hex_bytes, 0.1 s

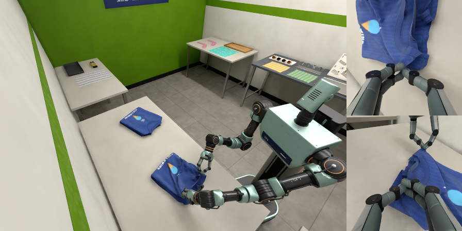R 194 1013 553, -33 63 -70, -94 -27 19, 0, tips 0 -4 143, 12 2 144, -12 8 147. L 73 1012 393, -37 85 38, 67 52 -52, 0, tips 0 4 141, 12 -8 145, -12 -7 145. Base. Camera 1895, 0 67 75, 100 0 0

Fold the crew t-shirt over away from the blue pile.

7DD7B483B81182E804FFF8008008008008008008008008007F685D82B7E780E810FFF800800800800800800800800800800800800
